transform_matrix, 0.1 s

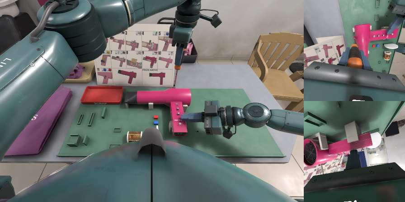R 354 -124 93, 24 86 -46, -96 27 0, 0. L 527 -102 232, 0 0 -100, -94 35 0, 29. Base. Head 0 52. Camera 105 0 509, 62 0 -78, 0 -100 0
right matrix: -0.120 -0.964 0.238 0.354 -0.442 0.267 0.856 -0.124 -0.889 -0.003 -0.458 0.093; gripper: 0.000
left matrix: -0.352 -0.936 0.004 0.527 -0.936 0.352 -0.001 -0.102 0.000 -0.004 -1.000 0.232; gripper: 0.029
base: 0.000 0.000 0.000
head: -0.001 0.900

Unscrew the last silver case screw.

right matrix: -0.124 -0.964 0.236 0.354 -0.448 0.267 0.853 -0.125 -0.885 0.001 -0.465 0.090
left matrix: -0.696 -0.718 0.003 0.528 -0.718 0.696 -0.002 -0.103 0.000 -0.004 -1.000 0.235; gripper: 0.000
